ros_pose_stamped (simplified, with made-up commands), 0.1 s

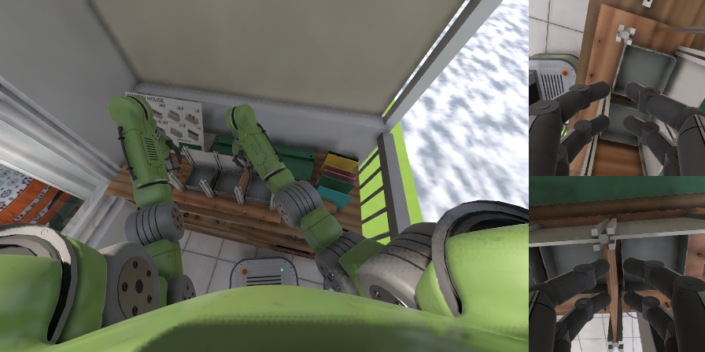R 536 52 197, 2 2 -100, -31 -95 -2, 12, tips 18 -14 146, 18 14 146, -18 14 146, -18 -14 146. L 498 328 263, 0 0 -100, 100 -2 0, 13, tips 19 14 147, 18 -14 147, -18 -15 147, -18 15 146. Base. Camera 101 -1 833, 50 -3 -86, -5 -100 0
right_pose: {position: {x: 0.5365, y: 0.0519, z: 0.1972}, orientation: {x: -0.987, y: 0.157, z: -0.007, w: 0.009}}
right_gripper: {position: 0.0116}
right_thumb: {thumb_x: 0.0184, thumb_y: -0.0138, thumb_z: 0.1461}
right_index: {index_x: 0.0184, index_y: 0.0138, index_z: 0.1462}
right_middle: {middle_x: -0.0184, middle_y: 0.0142, middle_z: 0.1464}
right_ring: {ring_x: -0.0184, ring_y: -0.0140, ring_z: 0.1462}
left_pose: {position: {x: 0.4982, y: 0.3281, z: 0.2632}, orientation: {x: 0.714, y: 0.700, z: -0.001, w: 0.001}}
left_gripper: {position: 0.0127}
left_thumb: {thumb_x: 0.0186, thumb_y: 0.0143, thumb_z: 0.1466}
left_index: {index_x: 0.0184, index_y: -0.0144, index_z: 0.1467}
left_middle: {middle_x: -0.0184, middle_y: -0.0146, middle_z: 0.1469}
left_ring: {ring_x: -0.0184, ring_y: 0.0145, ring_z: 0.1464}
base: {forward: 0.0000, left: 0.0000, turn_left: 0.000}

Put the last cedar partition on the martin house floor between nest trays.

right_pose: {position: {x: 0.5382, y: 0.0156, z: 0.2057}, orientation: {x: -0.975, y: 0.224, z: -0.002, w: 0.007}}
right_gripper: {position: 0.0121}
right_thumb: {thumb_x: 0.0184, thumb_y: -0.0139, thumb_z: 0.1462}
right_index: {index_x: 0.0184, index_y: 0.0136, index_z: 0.1463}
right_middle: {middle_x: -0.0184, middle_y: 0.0143, middle_z: 0.1464}
right_ring: {ring_x: -0.0184, ring_y: -0.0142, ring_z: 0.1462}
left_pose: {position: {x: 0.4984, y: 0.3277, z: 0.2632}, orientation: {x: 0.714, y: 0.700, z: -0.001, w: 0.000}}
left_gripper: {position: 0.0128}
left_index: {index_x: 0.0184, index_y: -0.0150, index_z: 0.1466}
left_middle: {middle_x: -0.0184, middle_y: -0.0146, middle_z: 0.1470}
left_ring: {ring_x: -0.0184, ring_y: 0.0143, ring_z: 0.1457}
base: {forward: -0.0001, left: -0.0001, turn_left: 0.000}
